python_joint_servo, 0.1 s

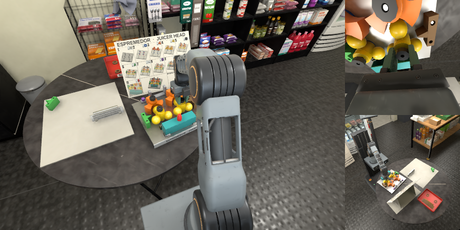R joints 12 31 91 0 58 164, 547 -101 116, 0 0 -100, 8 -100 0, 29. Torso joints 379. Base. Head -20 49. Camera 13 139 665, 62 -23 -75, -34 -94 0
arm.servo_j([0.203, 0.544, 1.591, -0.004, 1.005, 2.859])
arm.gripper.move(0.029)
torso.move(0.379)
base.move(0.000, 0.000, 0.000)
head.move(-0.350, 0.850)

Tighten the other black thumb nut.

arm.servo_j([0.201, 0.546, 1.591, -0.004, 1.003, 2.862])
arm.gripper.move(0.044)
